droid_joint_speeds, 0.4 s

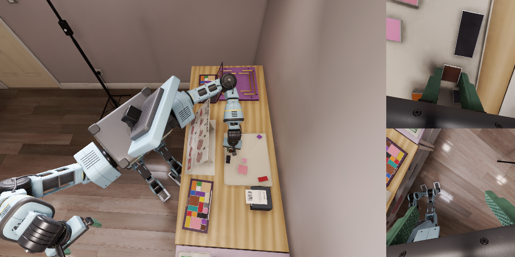R joints 25 134 31 89 137 -111 22, 358 -398 530, 0 0 -100, 0 -100 0, 110. L joints -47 102 45 120 78 -63 -13, 373 406 21, 0 0 -100, -84 -55 0, 29. Torso joints 413. Base. Camera 690 -109 1310, -41 30 -86, 69 72 -7

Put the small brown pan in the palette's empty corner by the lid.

[0.00, 0.00, 0.00, 0.00, 0.00, 0.00, 0.00, 0.00, 0.09, -0.06, 0.02, 0.04, 0.05, -0.11, -0.04, 0.79, 0.000, 0.000, 0.000, 0.000]
